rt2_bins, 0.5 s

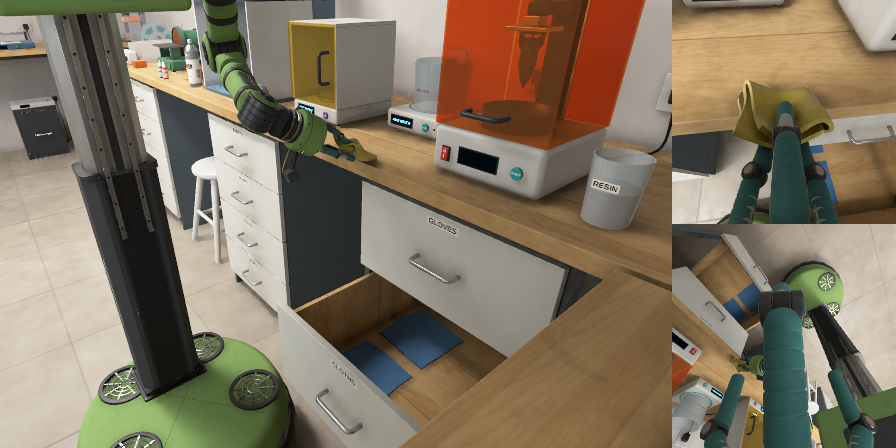R 410 51 1272, 0 0 -100, 0 -100 0, 102. L 188 414 888, 11 86 -49, 90 13 43, 22. Camera 900 -177 1196, -70 54 -47, 62 78 -1

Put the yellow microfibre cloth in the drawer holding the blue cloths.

0 128 128 128 128 128 128 0 161 113 127 108 131 63 203
